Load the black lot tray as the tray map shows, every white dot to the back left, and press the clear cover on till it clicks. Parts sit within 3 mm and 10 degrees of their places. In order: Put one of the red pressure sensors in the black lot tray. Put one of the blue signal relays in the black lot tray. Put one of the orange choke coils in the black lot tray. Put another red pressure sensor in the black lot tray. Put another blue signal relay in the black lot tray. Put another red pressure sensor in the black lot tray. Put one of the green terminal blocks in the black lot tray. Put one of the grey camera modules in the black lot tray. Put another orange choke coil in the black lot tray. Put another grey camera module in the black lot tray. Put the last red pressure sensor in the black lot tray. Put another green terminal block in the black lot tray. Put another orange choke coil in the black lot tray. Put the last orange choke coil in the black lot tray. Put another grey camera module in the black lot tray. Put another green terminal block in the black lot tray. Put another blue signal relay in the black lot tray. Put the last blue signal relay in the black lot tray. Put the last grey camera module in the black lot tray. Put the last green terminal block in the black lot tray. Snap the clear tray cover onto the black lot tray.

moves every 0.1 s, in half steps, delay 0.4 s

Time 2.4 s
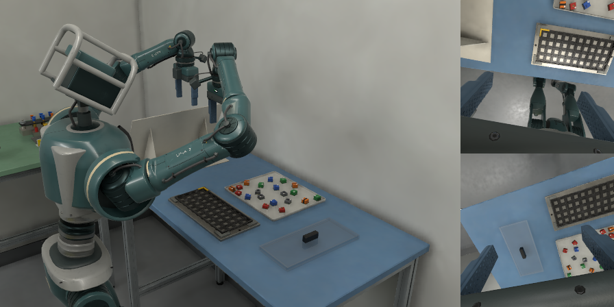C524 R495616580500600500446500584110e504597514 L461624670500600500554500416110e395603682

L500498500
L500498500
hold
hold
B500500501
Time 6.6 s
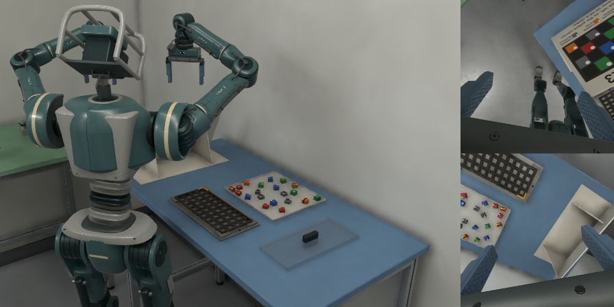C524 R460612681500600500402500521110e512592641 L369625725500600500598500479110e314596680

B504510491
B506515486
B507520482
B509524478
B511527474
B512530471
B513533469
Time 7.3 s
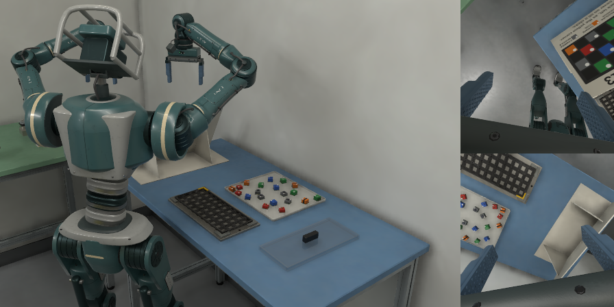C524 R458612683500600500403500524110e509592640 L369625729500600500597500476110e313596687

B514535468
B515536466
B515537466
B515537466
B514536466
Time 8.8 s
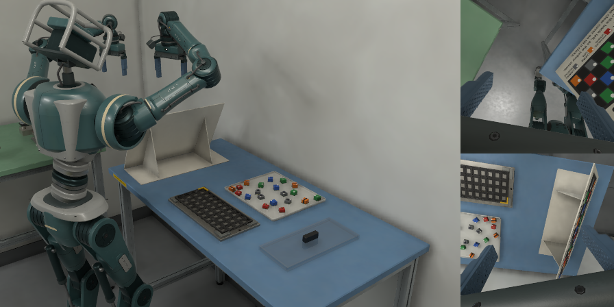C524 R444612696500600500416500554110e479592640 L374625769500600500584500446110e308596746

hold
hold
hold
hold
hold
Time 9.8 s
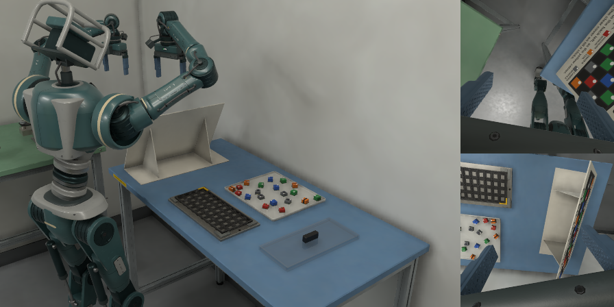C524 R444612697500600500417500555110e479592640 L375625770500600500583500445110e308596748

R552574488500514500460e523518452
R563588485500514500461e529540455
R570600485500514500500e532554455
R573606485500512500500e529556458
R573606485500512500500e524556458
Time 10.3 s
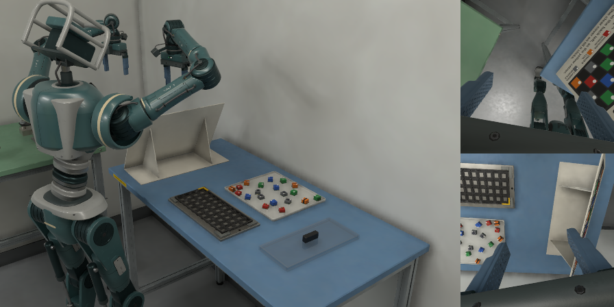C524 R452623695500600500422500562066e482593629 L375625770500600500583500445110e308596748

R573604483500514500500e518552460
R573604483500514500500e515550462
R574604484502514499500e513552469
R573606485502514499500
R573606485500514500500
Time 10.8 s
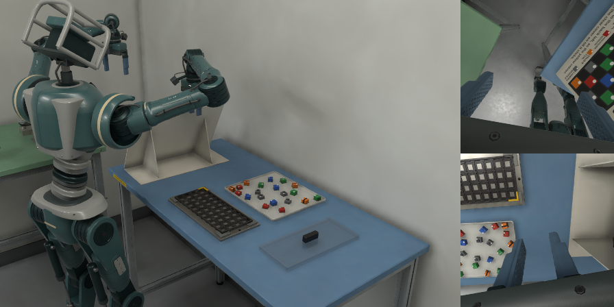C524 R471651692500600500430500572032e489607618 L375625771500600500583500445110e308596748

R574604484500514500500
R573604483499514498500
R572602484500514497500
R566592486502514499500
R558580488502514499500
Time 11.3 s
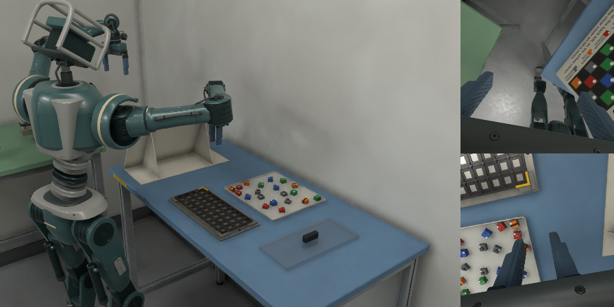C524 R491679687499600500440500580032e492620612 L375625771500600500583500445110e308596748

R546564492502512499500
R535550495500510500500
R524534495500508500500e500506514
R513520498
R507508500502502499500
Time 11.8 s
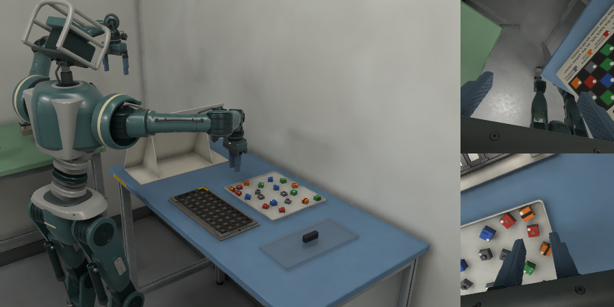C524 R508704684500600500451500587032e492629614 L375625771500600500583500445110e308596748

hold
hold
hold
R490518502
R482538505
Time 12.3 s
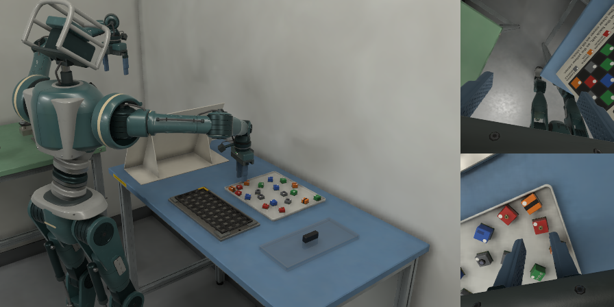C524 R513711683500600500456500590032e492630616 L375625771500600500583500445110e308596748

R485542503
R497532502
R500522500
R500514500500498500484
hold
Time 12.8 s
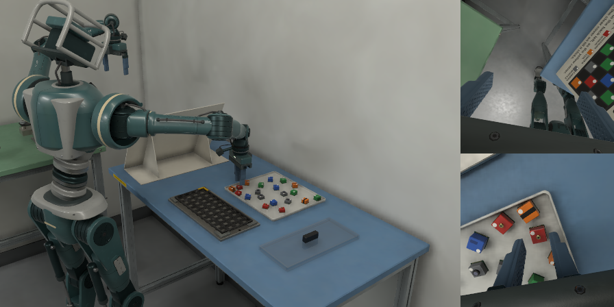C524 R511717683500600500456500590032e492632617 L375625771500600500583500445110e308596748

hold
hold
R500496500
R500480500
R500462500500504500500
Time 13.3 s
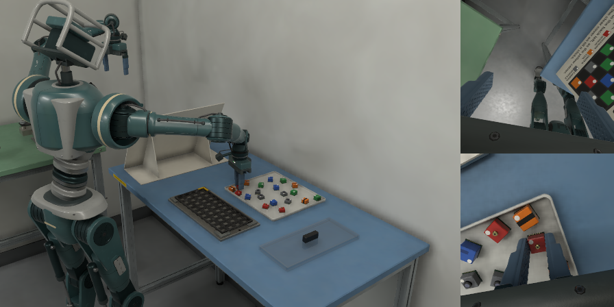C524 R511720683500600500455500589020e492634618 L375625771500600500583500445110e308596748

R498458497500518500500
R493464493500534500500
R486476488500562500500
R479486481500586500500
R470492475500600500500
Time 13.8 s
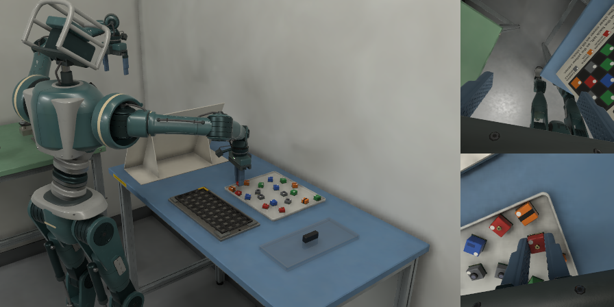C524 R510714683500600500460500592020e492631616 L375625771500600500583500445110e308596748

R464494469498604501500e499490464
R460498467500604503500e497490465
R459500466501604502500
R460502464500606500500
R460502464498606501500
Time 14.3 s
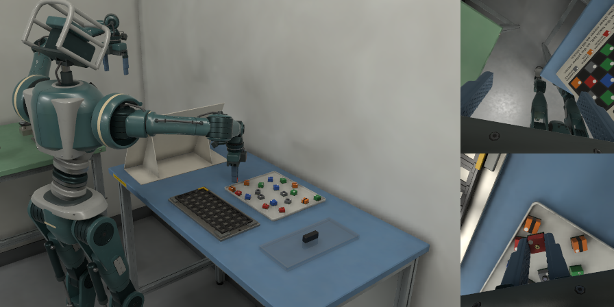C524 R504710678500600500535500594020e492629608 L375625771500600500584500445110e308596748

R459502466498604501500
R459504466500604500500
R460504464500606500500
R461502466498606501500e494496470
R468504471498602501500
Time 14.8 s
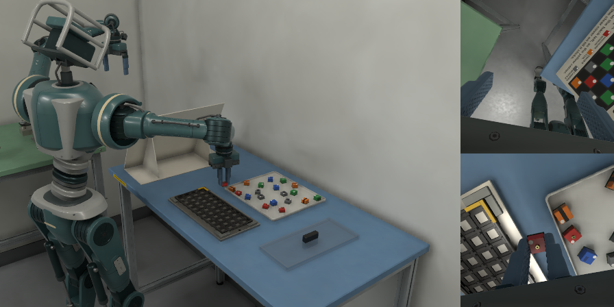C524 R493710668500600500597500524020e490629598 L375625771500600500583500445110e308596748

R473504480500596500500
R481506484500576500500
R489506491500550500500
R495516496498526501500
R499524498
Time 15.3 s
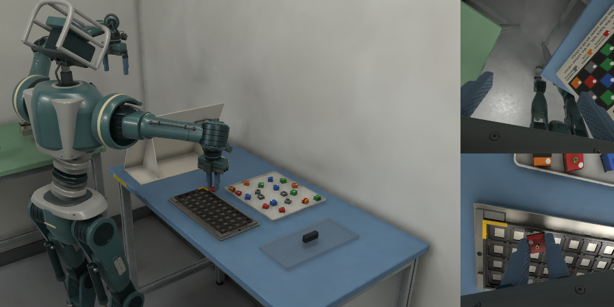C524 R484711660500600500577500436020e488629590 L375625771500600500583500445110e308596748

R500520500
R500508500
hold
hold
R503502500
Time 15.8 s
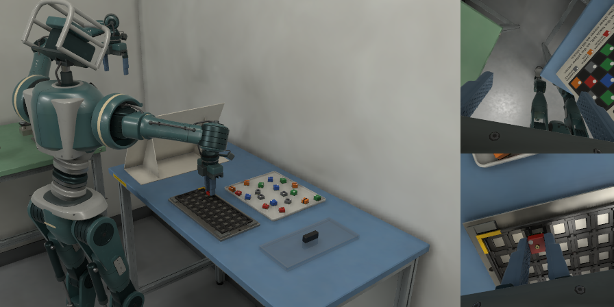C524 R483715659500600499559499419020e488631590 L375625771500600500583500445110e308596748

R504506499502498499500
R504508499
R502506499
R500508500
R500510500
hold
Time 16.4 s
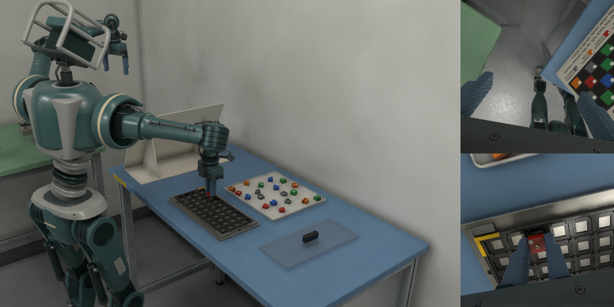C524 R483716659500600500560500420020e488631590 L375625771500600500583500445110e308596748

R500504500500500500514
R500502500500500500509
hold
hold
R500496500
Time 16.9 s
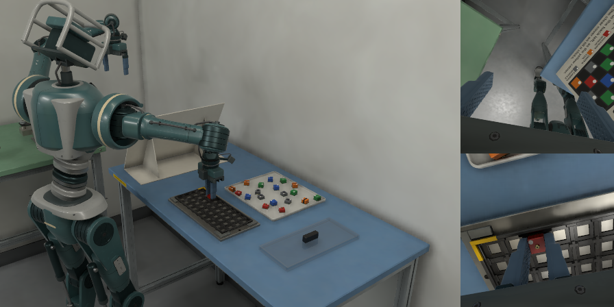C524 R483718659501600500560500420021e488631591 L375625771500600500583500445110e308596748

R500480500
R503464500500504500503
R521466502500520500500
R545478505500540500500
R579492508498556501500
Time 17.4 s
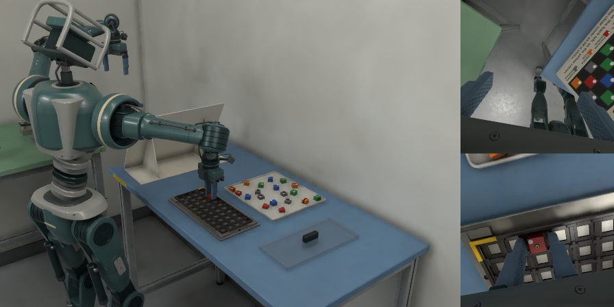C524 R483718659501600500560500420029e488631590 L375625771500600500583500445110e308596748

R603500511498566501500e508496521
R612506514500568500500e510494532
R610512513500568497500
R587518509499560498500
R561522506500550500500
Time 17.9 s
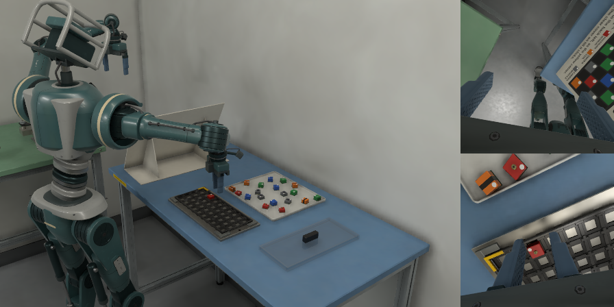C524 R496711660500600500531500405032e488630591 L375625770500600500583500445110e308596748

R531516503502530499500
R510506500
R500500500499500498500
hold
R500500500
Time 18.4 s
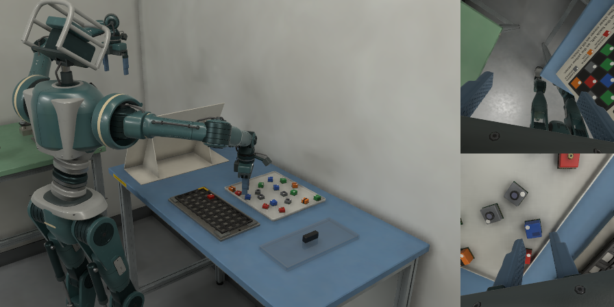C524 R518715663499600500477500403032e490631599 L375625771500600500583500445110e308596748

R500502500
R500508500
R498516501
R498518501
R500514500500500500484
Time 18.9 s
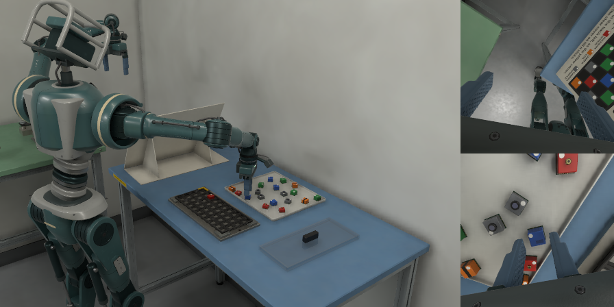C524 R519716663500600500475500403032e490631600 L375625771500600500583500445110e308596748

hold
R500502500
hold
R500496500
R500480500
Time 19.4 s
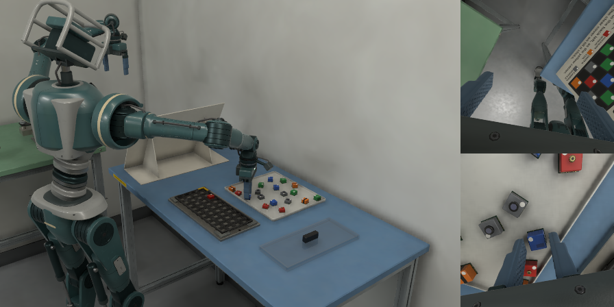C524 R519719663500600500476500403022e491632601 L375625771500600500583500445110e308596748

R497462500500498500500
R487456495500488500500
R471460486500478500500
R443472472500468500500
R419486462501458502500
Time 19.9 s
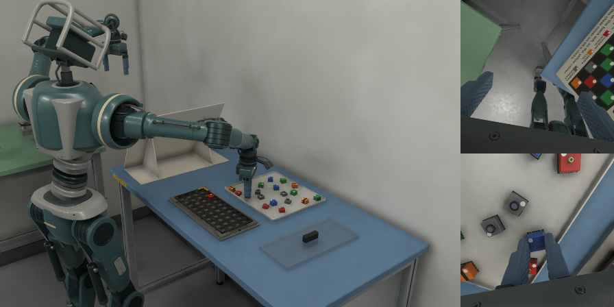C524 R518715663500600500476500403020e490631599 L375625771500600500583500445110e308596748

R402496452501454502500
R395500449500454503500
R392502447498454501500
R393504448498454501500
R398504452501454502500
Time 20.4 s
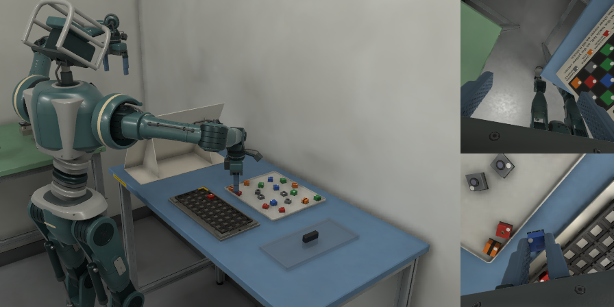C524 R502709655501600501508500400020e486629585 L375625771500600500583500445110e308596748

R406504456501456502500
R431506468501462502500
R459510480500472503500
R480518489498486501500
R495526496
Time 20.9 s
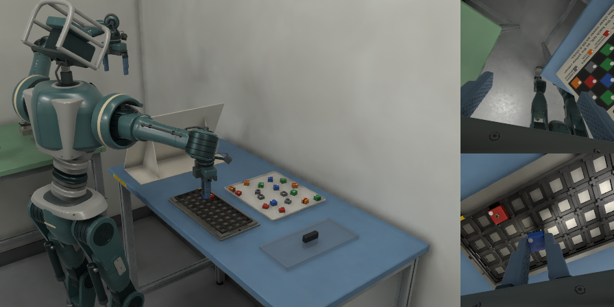C524 R475710641501600500549500413020e479629571 L375625770500600500583500445110e308596748

R500518500
hold
hold
R500508500500498500500
R500514500
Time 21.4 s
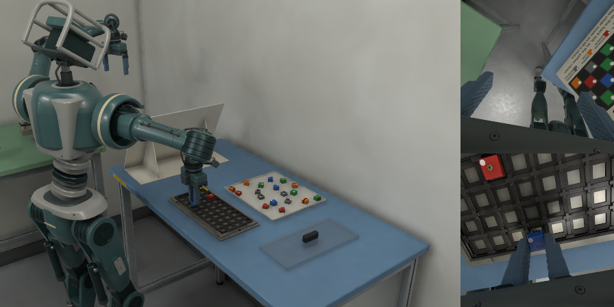C524 R469714638500600500560500420020e478629570 L375625771500600500583500445110e308596748

R499514498500498500500
R502510499
R500506500
R500504500500500500515
R500502500500500500509
hold
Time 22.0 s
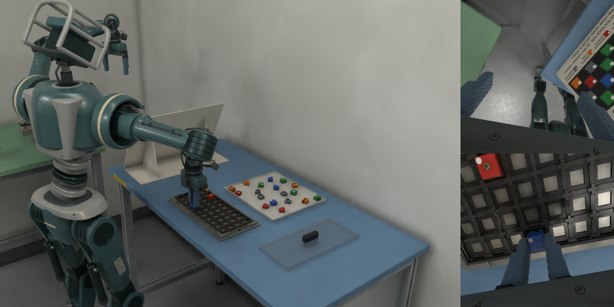C524 R469717638500600500561500421020e479629571 L375625771500600500583500445110e308596748

hold
R500496500
R500484500
R502474503500504500503
R514474517500522500500
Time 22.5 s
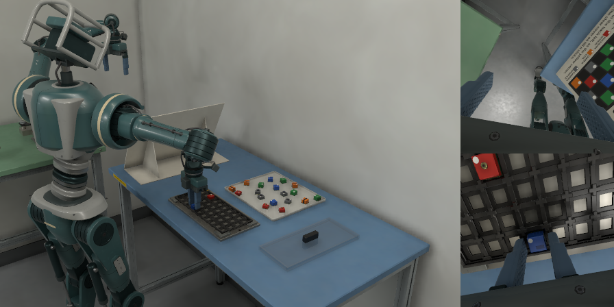C524 R469717638500600500561500421029e479629572 L375625771500600500583500445110e308596748

R529482534500546500500
R553490561498568501500
R574496585498580501500e545502581
R586502598500586500500e545500598
R590504603499588498500e538498603
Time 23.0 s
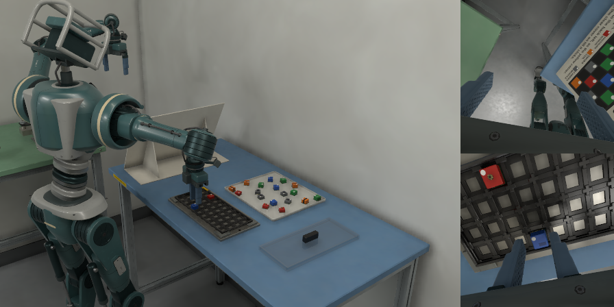C524 R472712642500600500546500411032e480629573 L375625770500600500583500445110e308596748

R588508600499588498500e529502604
R581512594500586497500
R562518571502574499500
R539520546502558499500
R519512521499534498500
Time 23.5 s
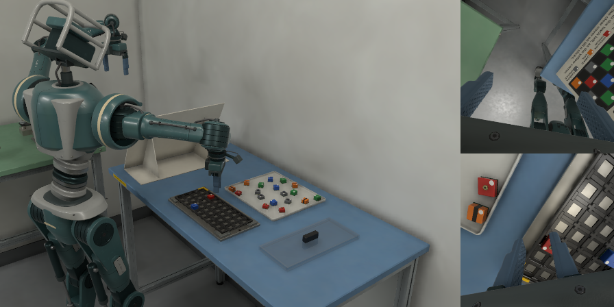C524 R494712667500600499470499405032e490630598 L375625771500600500583500445110e308596748

R506504505
hold
hold
hold
R500510500
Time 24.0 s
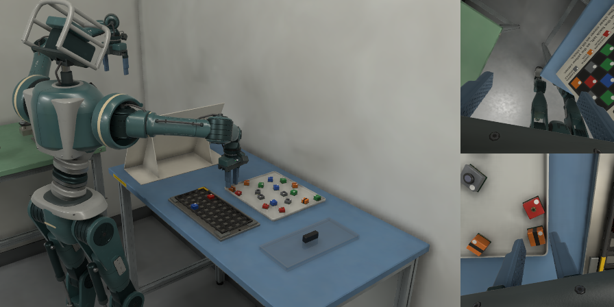C524 R503715679500600499432499427032e492632611 L375625771500600500583500445110e308596748

R500518500
R500518500
R500514500500500500484
R500508500
hold
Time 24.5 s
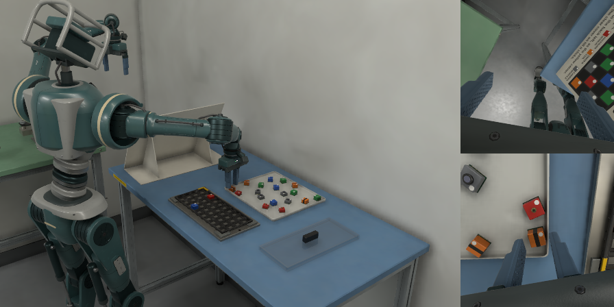C524 R503717678500600499432500427032e492632611 L375625771500600500583500445110e308596748

hold
R500496500
R500480500
R499462498500496500500
R499458491500484500500
R498466480500466500500
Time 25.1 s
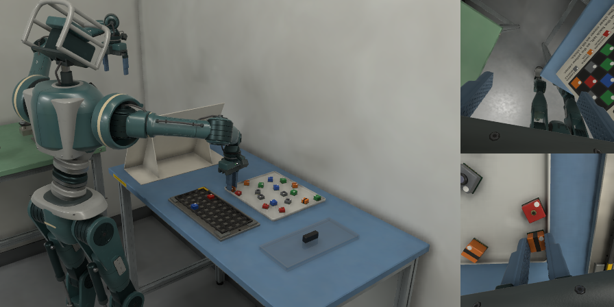C524 R503719678500600499432500427020e492633611 L375625771500600500583500445110e308596748

R497478461500438500500
R495486440501414502500
R492490420501402502500
R491494404500398500500
R489498395500396500500
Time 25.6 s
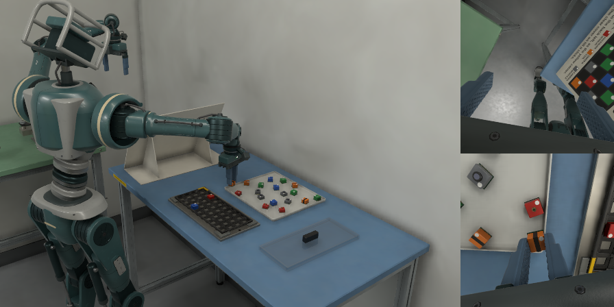C524 R503711675500600500447500415020e491630604 L375625771500600500583500445110e308596748

R488500393500394500500
R490502392500394500500
R489502390500396500500
R490502392500396500500e435502411 Le500500500
R488502393500396500500e430504417
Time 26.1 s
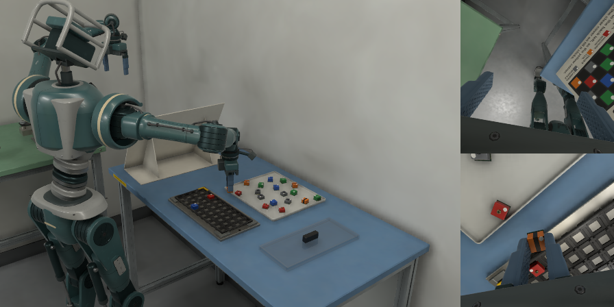C524 R501709651500600500535500406020e484629579 L375625771500600500583500445110e308596748

R488502396500396500500e427502427
R491502396497396500500
R492502413500396500500
R493502431500402500500e451488466
R497502453499424498500e468496479
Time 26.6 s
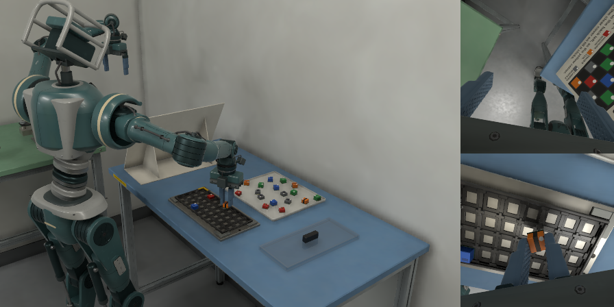C524 R498709622500600501597500476020e466629556 L375625770500600500583500445110e308596748

R498504472499450498500
R500514486500476500500
R499524496
R500518500
hold
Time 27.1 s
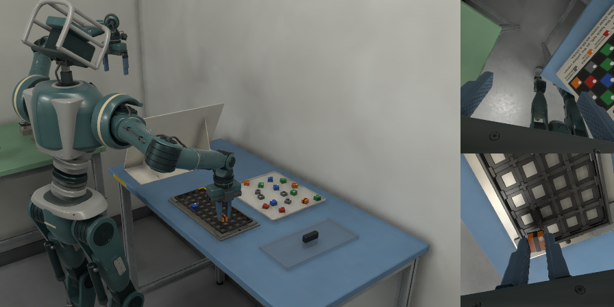C524 R496710603500600500584499554020e454626547 L375625770500600500583500445110e308596748

hold
hold
R500508500500498500500
R499518498
R499518498
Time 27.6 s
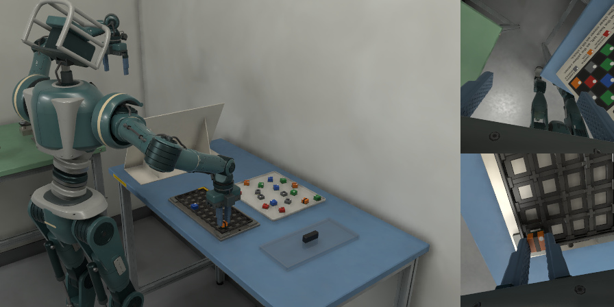C524 R496713602500600500580500560020e455626548 L375625771500600500583500445110e308596748

R500512500
R500508500
R500504500500500500515
R500500500500500500509
R500500500
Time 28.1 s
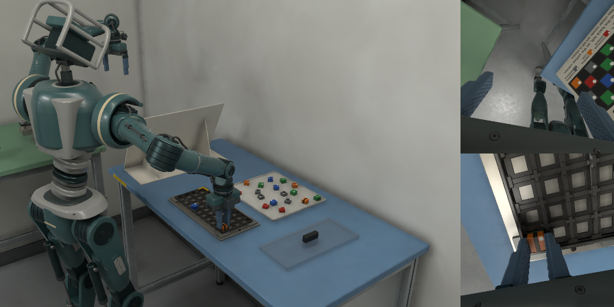C524 R496717602500600500580500560020e456626549 L375625771500600500583500445110e308596748

hold
R500498500
R500486500
R503474500500502500503
R516474508500506500500
